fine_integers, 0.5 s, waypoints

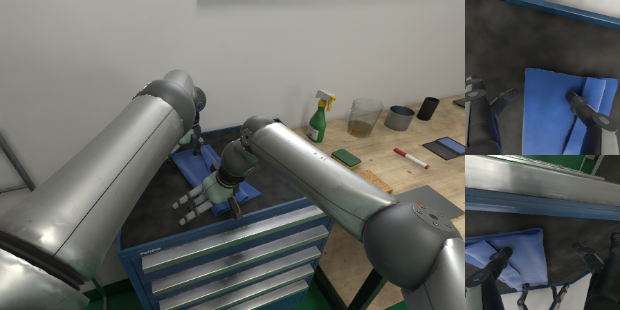R 550 301 989, 12 41 -90, -85 51 12, 100, tips 0 -60 145, 23 102 129, 0 58 146, -23 103 129. L 703 498 988, 2 29 -96, 84 -52 -14, 76, tips 0 48 145, 23 -98 133, 0 -46 147, -23 -100 131. Camera 135 40 1532, 72 34 -61, 43 -90 0
54974,30074,98861,-13445,24506,4425,10037,0,-6019,14468,2303,10222,12896,0,5788,14620,-2303,10253,12887,70343,49824,98833,-25348,-13778,-2241,7640,0,4789,14463,2303,-9769,13345,0,-4621,14689,-2303,-10037,13119

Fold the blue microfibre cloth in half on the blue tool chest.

55115,29924,98923,-13446,24520,4440,10060,0,-6039,14488,2303,10230,12887,0,5824,14615,-2303,10260,12879,70543,49723,98967,-25346,-13765,-2221,7641,0,4851,14483,2303,-10189,12935,0,-4613,14696,-2303,-10273,12880
